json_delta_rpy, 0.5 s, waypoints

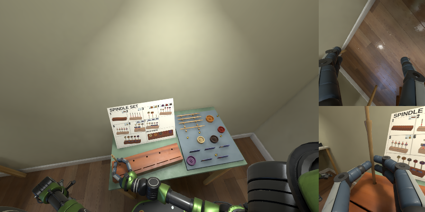R 368 184 921, 84 54 0, 54 -84 2, 3, tips 0 -9 143, 12 11 146, -12 11 146. L 322 558 681, 30 29 -91, -71 -57 -42, 126, tips 0 75 145, 12 -74 147, -12 -74 147. Base. Head -9 49. Camera 109 -10 1657, 65 -10 -75, -15 -99 0

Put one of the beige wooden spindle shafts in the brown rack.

{"right": {"position": {"x": 0.4, "y": -0.3, "z": -6.1}, "grip": 0.00, "thumb": {"thumb_x": 0.0, "thumb_y": 7.2, "thumb_z": -3.3}, "index": {"index_x": 0.0, "index_y": -6.7, "index_z": -2.8}, "middle": {"middle_x": 0.0, "middle_y": -6.4, "middle_z": -2.4}}, "left": {"rotation": {"roll": 0.1, "pitch": 0.0, "yaw": 0.0}}, "base": {"forward": 0.0, "left": -0.1, "turn_left": 0.0}}
